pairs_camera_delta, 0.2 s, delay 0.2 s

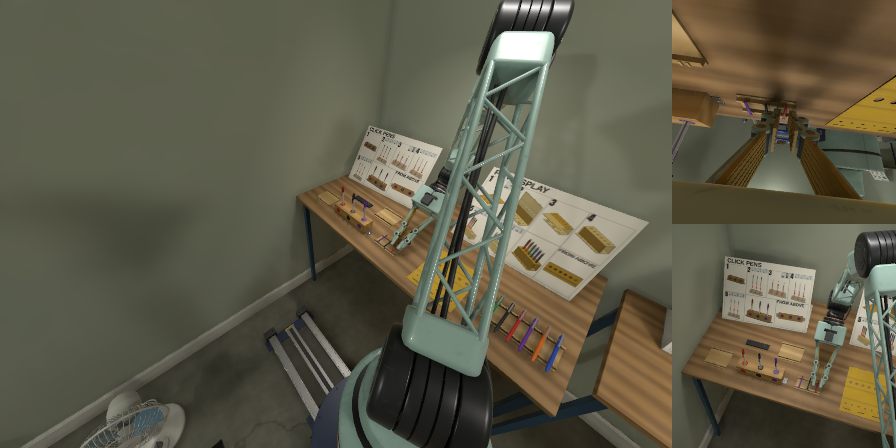R 249 75 885, -61 79 4, 63 52 -58, 16. Camera 684, 0 -74 -67

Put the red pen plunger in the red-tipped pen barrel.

position x=+0 y=+0 z=+0 rotation rx=+0.0 ry=+0.0 rz=+0.0 grip=-16
